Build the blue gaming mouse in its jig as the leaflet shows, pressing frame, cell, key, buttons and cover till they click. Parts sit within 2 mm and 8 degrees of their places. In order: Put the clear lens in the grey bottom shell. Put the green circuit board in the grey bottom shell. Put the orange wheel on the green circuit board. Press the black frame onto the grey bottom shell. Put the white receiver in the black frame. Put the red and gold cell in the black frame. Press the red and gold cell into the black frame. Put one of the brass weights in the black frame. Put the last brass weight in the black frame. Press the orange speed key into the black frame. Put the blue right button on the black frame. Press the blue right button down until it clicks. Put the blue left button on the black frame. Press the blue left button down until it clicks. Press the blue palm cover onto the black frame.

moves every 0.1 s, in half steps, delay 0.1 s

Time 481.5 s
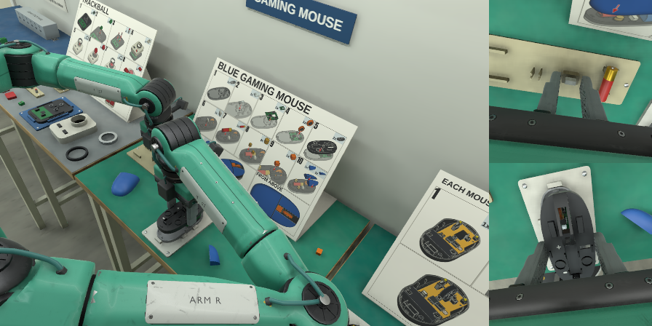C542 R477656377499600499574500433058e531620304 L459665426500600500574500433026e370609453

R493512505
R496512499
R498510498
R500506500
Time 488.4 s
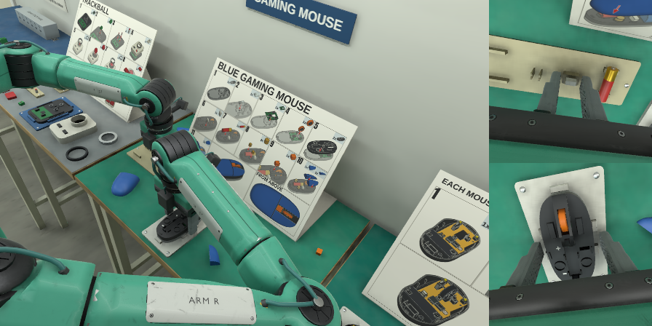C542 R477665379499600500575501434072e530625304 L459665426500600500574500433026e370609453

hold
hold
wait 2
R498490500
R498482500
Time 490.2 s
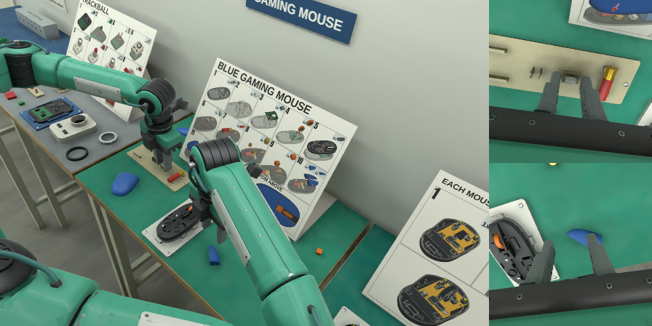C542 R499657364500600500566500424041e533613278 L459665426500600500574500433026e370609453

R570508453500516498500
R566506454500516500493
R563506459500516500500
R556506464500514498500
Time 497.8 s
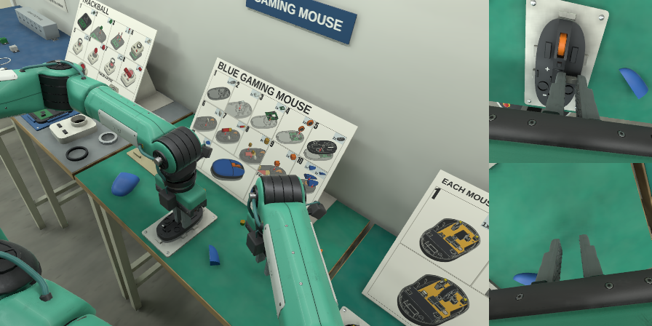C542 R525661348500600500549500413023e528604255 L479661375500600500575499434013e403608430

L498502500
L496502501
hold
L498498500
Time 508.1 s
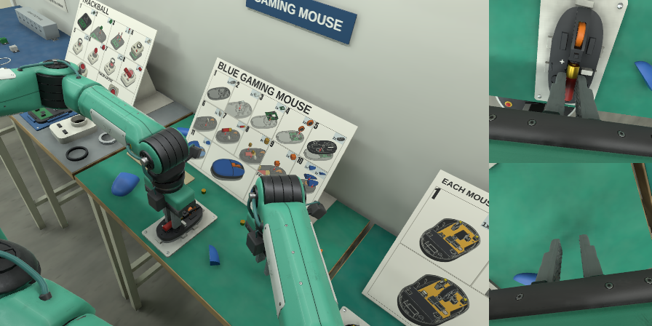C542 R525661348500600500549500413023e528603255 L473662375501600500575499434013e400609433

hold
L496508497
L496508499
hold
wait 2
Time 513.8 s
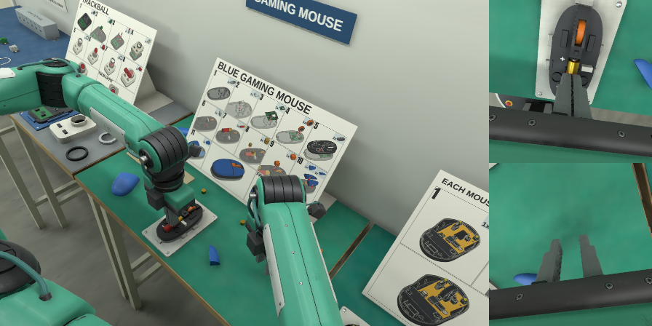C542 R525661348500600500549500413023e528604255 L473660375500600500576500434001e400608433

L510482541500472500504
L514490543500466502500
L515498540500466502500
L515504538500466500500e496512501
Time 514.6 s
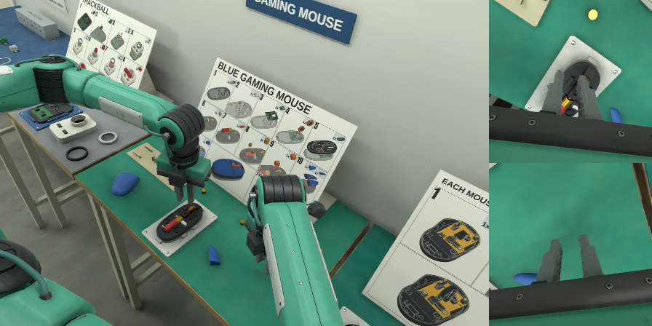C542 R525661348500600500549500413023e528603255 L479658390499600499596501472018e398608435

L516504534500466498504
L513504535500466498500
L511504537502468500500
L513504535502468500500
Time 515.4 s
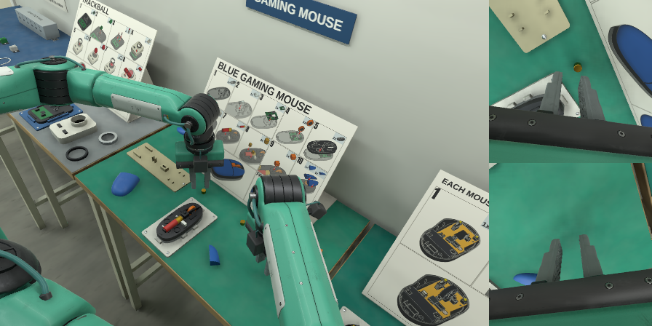C542 R525661348500600500549500413023e528603255 L486661405500600499599501515022e398609435

L506522509
L503518507
L500514502
L498510500
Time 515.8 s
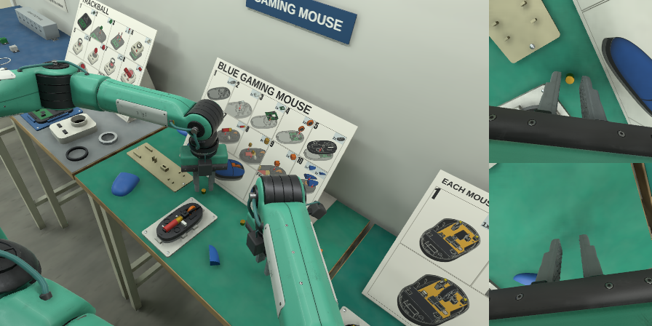C542 R525661348500600500549500413023e528603255 L488666407499600499599501515025e399611434

L498506500
L498502500
hold
hold
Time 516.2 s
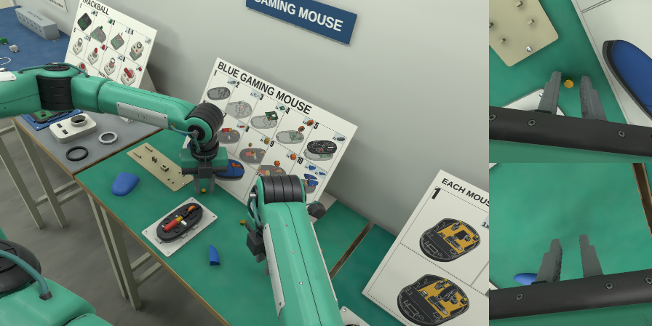C542 R525661348500600500549500413023e528603255 L488668407499600499599501515025e399612434

hold
hold
L496498499
L494498501500500500497
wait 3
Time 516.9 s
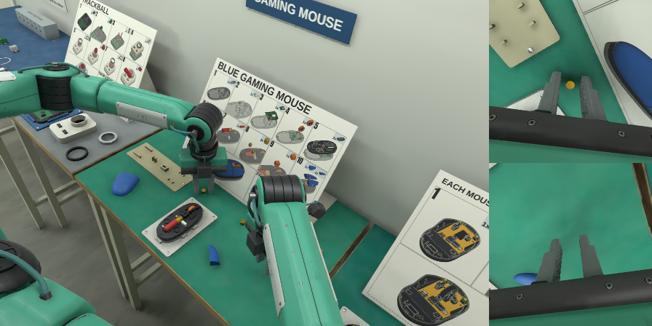C542 R525661348500600500549500413023e528603255 L488668407499600499599501515025e399612434

hold
L498498500500500498497
hold
L496498499500498500497
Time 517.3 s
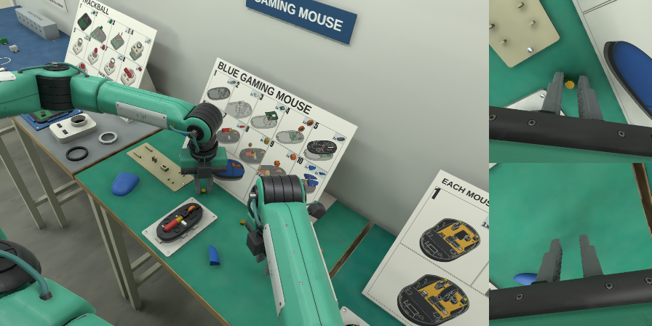C542 R525661348500600500549500413023e528603255 L488668407500600499599500515019e398612434

hold
L498498498500500500497
L498498500
L498498500500500500497
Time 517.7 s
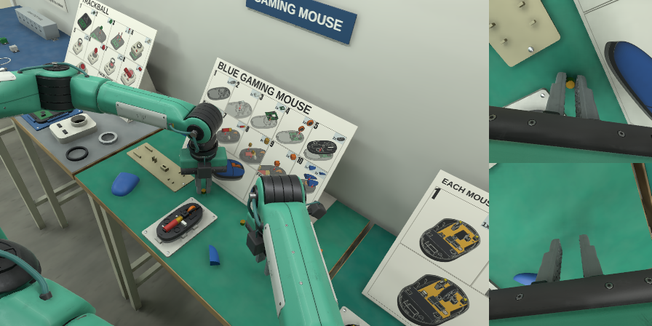C542 R525661348500600500549500413023e528603255 L488668407500600499599501516013e398612434

hold
hold
L496498499500500500497
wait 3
L498492500
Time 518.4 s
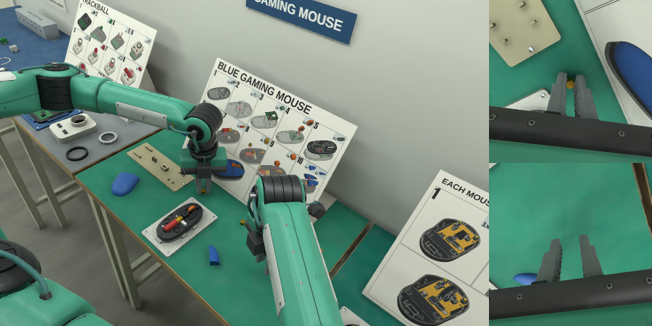C542 R525661348500600500549500413023e528603255 L488668407499600499599501516011e398612434

L496484499
L493472495500496498500
L490464490500492498500
L487458485502486498500
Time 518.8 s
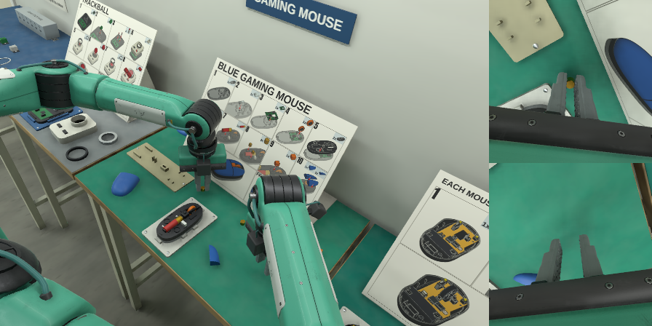C542 R525661348500600500549500413023e528603255 L487664406500600499598500518011e398611435

L483458480502480500500
L479468473500474500500
L474482464500470500500
L470494457500466500500e496514501
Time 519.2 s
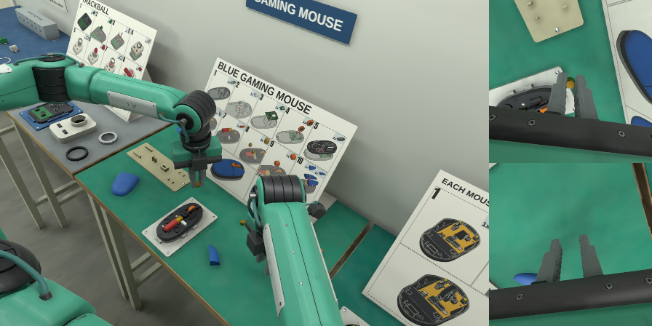C542 R525661348500600500549500413023e528603255 L484657403500600500595500530011e397608436

L469498451500466500500e496518499
L467498449500466500500e496522497
L467496449500466500500e501514496
L467498451500464500500e501514496
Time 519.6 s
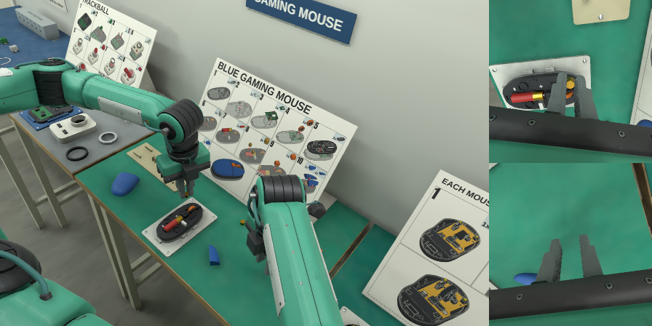C542 R525661348500600500549500413023e528603255 L477657392500600501583499555011e396611436

L468498455500466500500
L472500458500472500500
L473504462500480500500
L476508465498490500500
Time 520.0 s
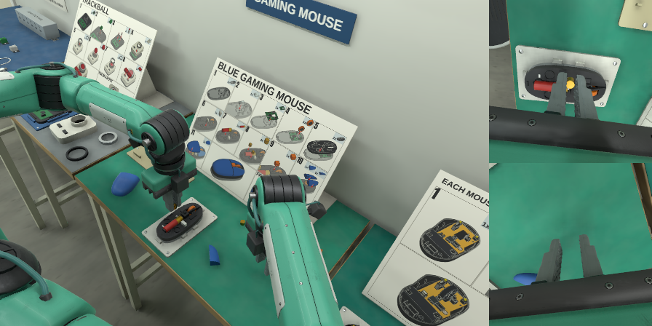C542 R525661348500600500549500413023e528604255 L472657382501600501569499573011e396613436

L479508469
L485508481
L493510493
L498508500
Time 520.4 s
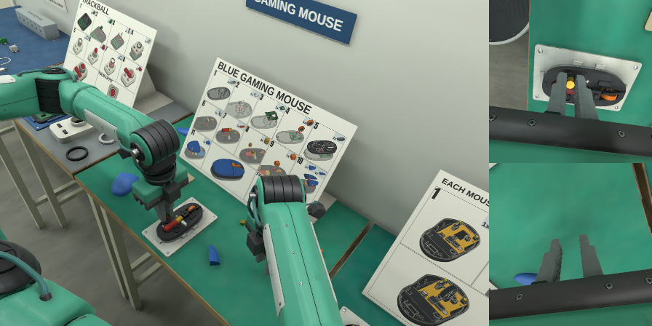C542 R525661348500600500549500413023e528604255 L468659377501600500567499574011e396615435

L498504500
hold
L498500500
hold
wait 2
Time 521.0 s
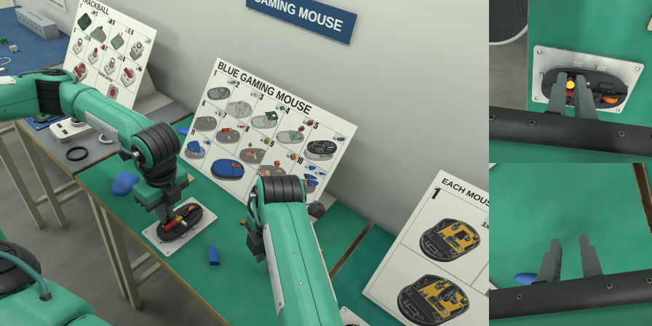C542 R525661348500600500549500413023e528604255 L469660377501600500567500574011e396616435

L496498499
L496500499
L496502499
L496504497
hold
L496502499
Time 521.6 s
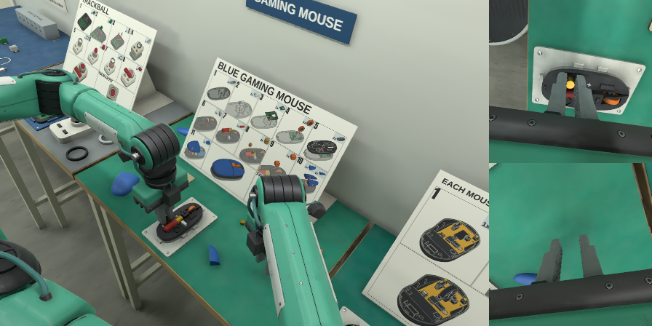C542 R525661348500600500549500413023e528604255 L468661377501600500567500574011e396616435

hold
L498502502
hold
hold
L496500499
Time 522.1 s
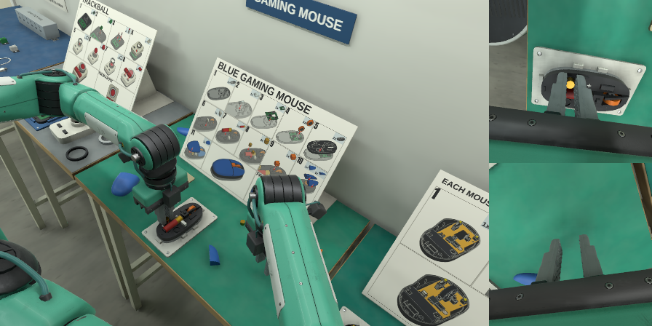C542 R525661348500600500549500413023e528604255 L468662377501600500567500574011e396617435

hold
hold
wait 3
L498500500500500500506
hold
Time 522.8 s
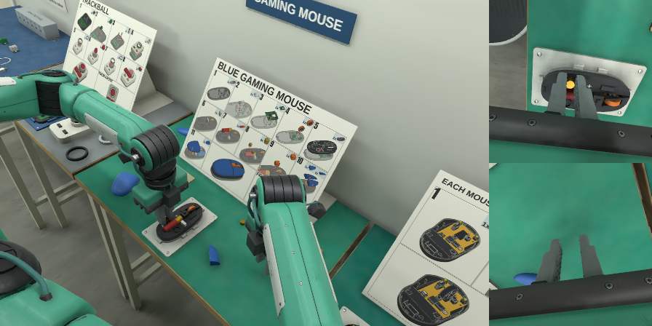C542 R525661348500600500549500413023e528604255 L468662377501600500567500574011e396617435

L498498500
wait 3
L496494499
L496488499
L496480499
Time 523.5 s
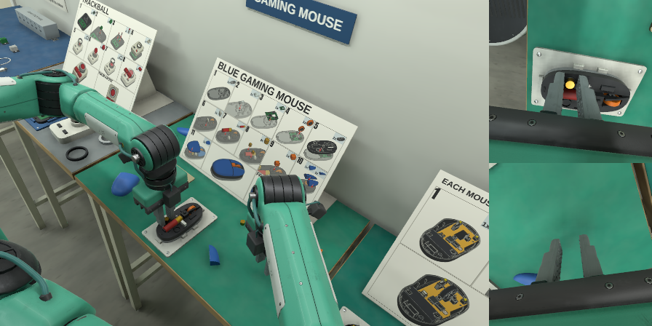C542 R525661348500600500549500413023e528604255 L468662377501600500567500574017e396617435

L494474501502502500503
L486464509502510500500
L478456518500520500505e486464522
L469458522500526502500e479464526
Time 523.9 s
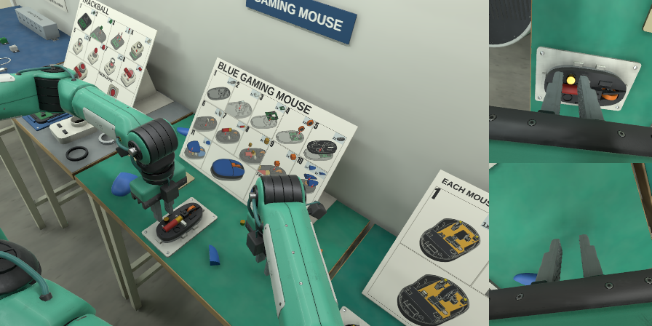C542 R525661348500600500549500413023e528604255 L467657378500600501569499572020e396614436

L465466522500530502505
L466474520500532500500
L465478522500534500505
L463480521500536500500
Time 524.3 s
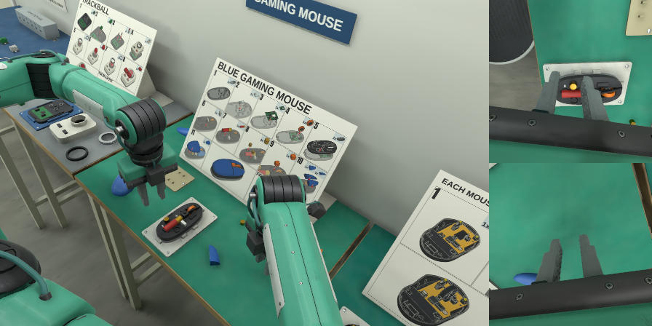C542 R525661348500600500549500413023e528604255 L461650383500600500583500556028e390608442

L463480523500536500504e469474524
L463478521500534500500e466470526
L461476521500534500505
L462478519500534502500
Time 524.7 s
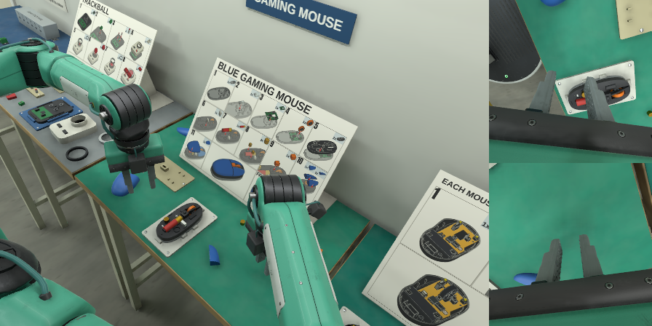C542 R525661348500600500549500413023e528603255 L454645387501600501594499533037e383603447

L465478522500534502505
L463478523500534500500
L461478523500534500505e461474521
L459478521500534500500e464472517
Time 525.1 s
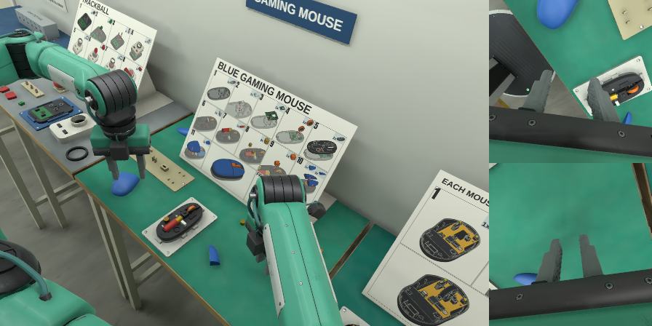C542 R525661348500600500549500413023e528604255 L446641392500600500600500509047e376600451

L461478521500536500504
R498498500 L461478521500536500500
L463478521500534500505
L466476520500534500500
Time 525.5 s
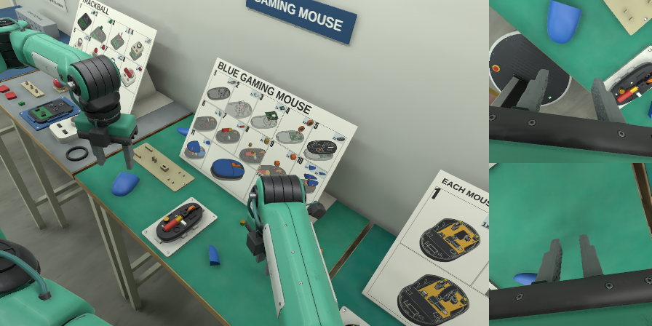C542 R525661348500600500549500413023e528603255 L438637396501600500598499483056e368596455

L466476518500534502505e467476514
L466478520500534502500e463470511
L463478521500534500504e461484511
Re502498502 L463480521500534500500e461496511
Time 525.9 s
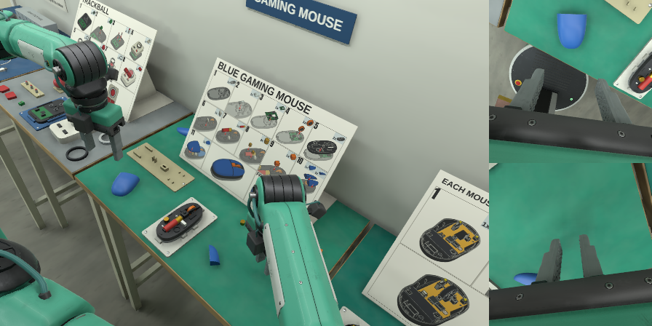C542 R525661348500600500549500413023e528603255 L432632401500600500591500459066e360592458

L466482520500534500504e464496509
Re501506504 L468482518500532500500e462478507
L470480517500528500500e462462505
L475486513500522500500e467470504
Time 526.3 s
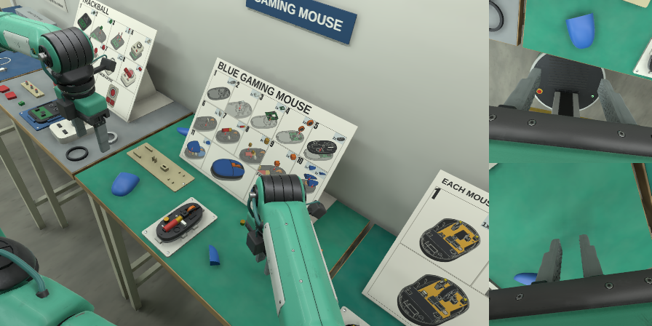C542 R525661348500600500549500413023e528602255 L425628405501600500578499438074e351589460

L482488511500514500500e479486502
L489494504500508500500e494504501
L496496501500502500503e500502500
L498500500e500500500
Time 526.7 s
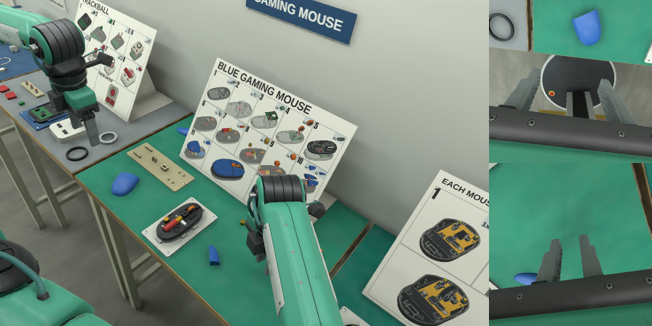C542 R525661348500600500549500413023e528603255 L421626407501600500570500429074e346585461

Le502498498
hold
hold
hold
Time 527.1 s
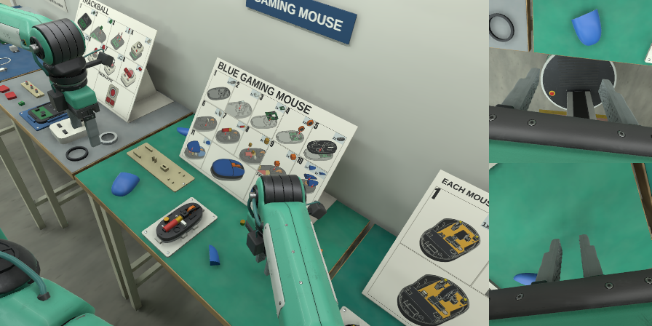C542 R525661348500600500549500413023e528603255 L421626407500600500570500429077e346585461

R494498509500506500500
R490498522500514500500
R484500538498524500500
R483500546498530500500
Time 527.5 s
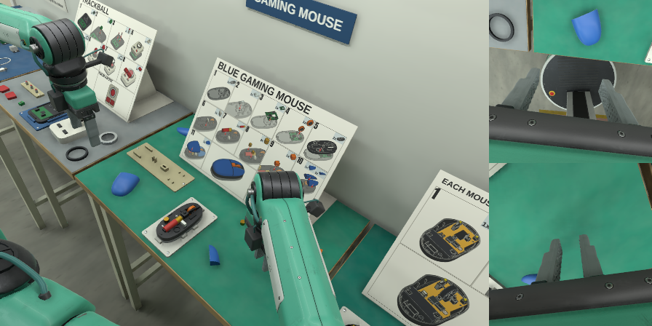C542 R523661351500600500543500410023e529604257 L421626407500600500570500429077e346585461

R482500549500532500500
R483498548500532498500
R483498548500534498500
R483498548500534500500
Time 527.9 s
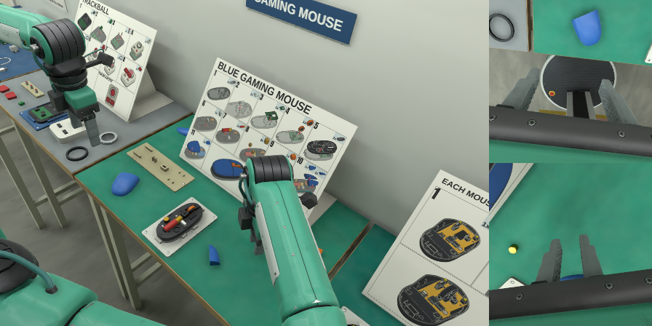C542 R520661362500600499521499402023e531610268 L421626407500600500570500429077e346585461

R480498549500532500500
R480498551500532500500
R480500551500532500500
R485502548500530500500
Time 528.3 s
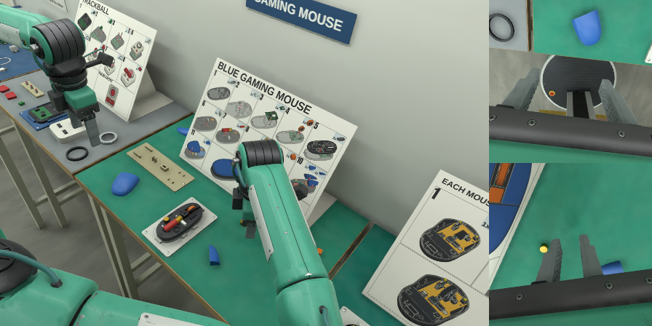C542 R517661372500600499496499400023e533615280 L421626407500600500570500429077e346585461

R488506540500518498500
R492510531
R491514523
R495516515502500500500
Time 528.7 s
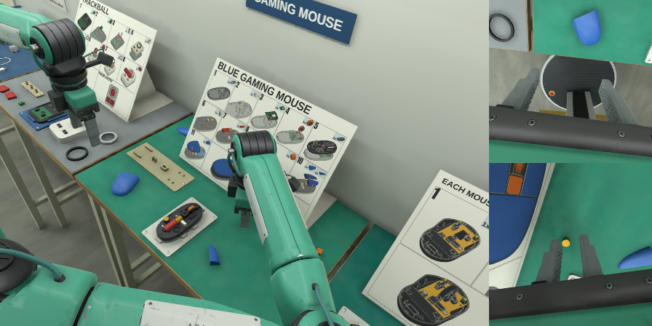C542 R515663380500600499485499401023e533618290 L421626407500600500570500429077e346585461

R496514509
R497510504
R496508499
hold
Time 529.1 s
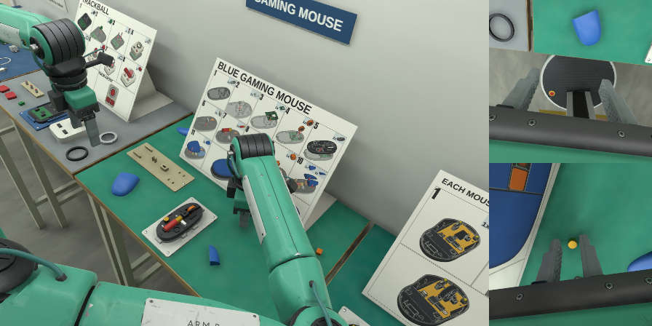C542 R514666382500600500485500401023e532620292 L421626407500600500570500429077e346585461

hold
R498498500
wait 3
R498500498
R499500496500500500497
R499500496
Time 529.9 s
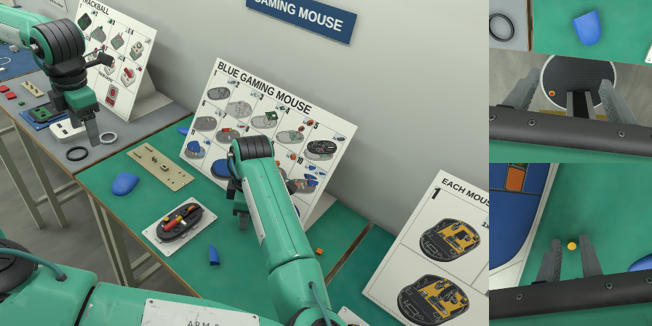C542 R514667382500600500485500401023e532620291 L421626407500600500570500429077e346585461

R498498498500500500497
R498498500
R498498500500500500497
hold
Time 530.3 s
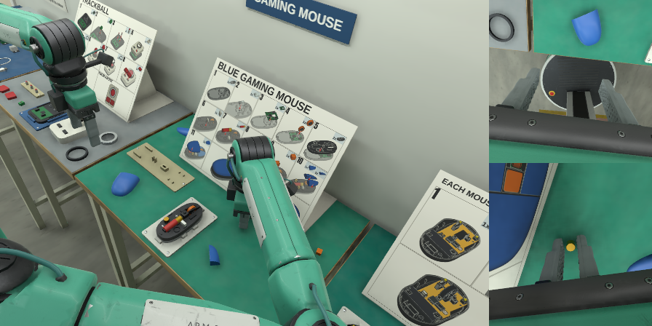C542 R514667382500600500485500401014e532620291 L421626407500600500570500429077e346585461

R498498500500500500497
hold
R498498500500500498497
hold
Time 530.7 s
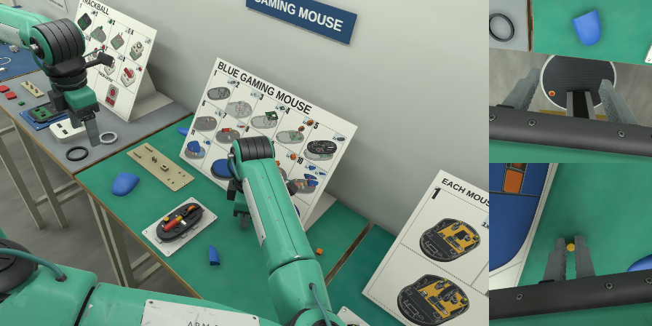C542 R514667382500600500485500401011e532620291 L421626407500600500570500429077e346585461

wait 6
R498494500
R498488500500502500500
R492476498500504500500
R486468497500508500500
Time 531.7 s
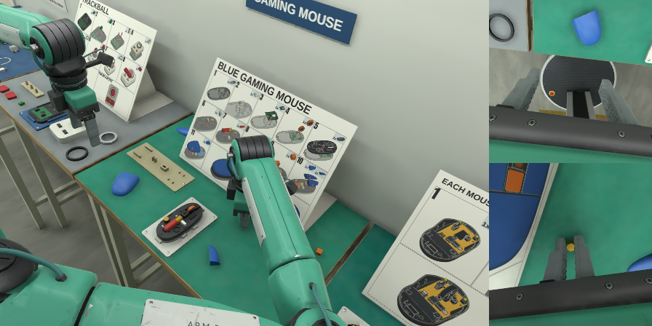C542 R514667382500600500485500401011e532620291 L421626407500600500570500429077e346585461

R479462494500512500500
R471460490500516500500
R454470483500522500500
R435484477500530500500
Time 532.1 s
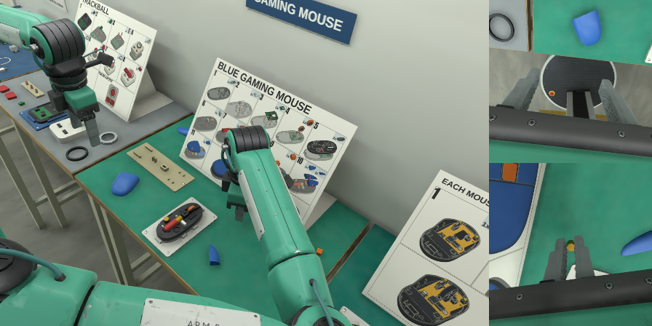C542 R511660381500600500477500403011e533618291 L421626407500600500570500429077e346585461

R426494473500532500500
R424496473500534502500
R426496473500534502500
R428494474500534500500
